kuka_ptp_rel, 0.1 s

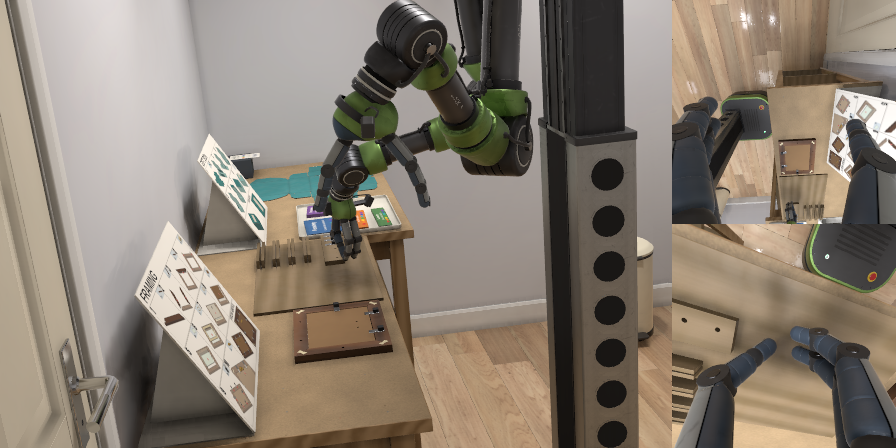R joints 3 -15 92 -39 -62 -104, 372 -294 857, -1 2 -100, -42 91 2, 14, tips 0 -16 146, 12 15 147, -12 15 147. L joints 54 6 129 37 -108 137, 358 497 1192, 2 2 -100, 99 -14 2, 126, tips 0 75 145, 12 -74 147, -12 -74 147. Torso joints 828. Base. Camera 447 1669 1502, -3 -96 -28, -99 6 -11

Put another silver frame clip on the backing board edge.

R: PTP_REL {A1 3.92, A2 0.83, A3 -0.65, A4 1.30, A5 2.26, A6 -3.98}
R: GRIP(13.9)
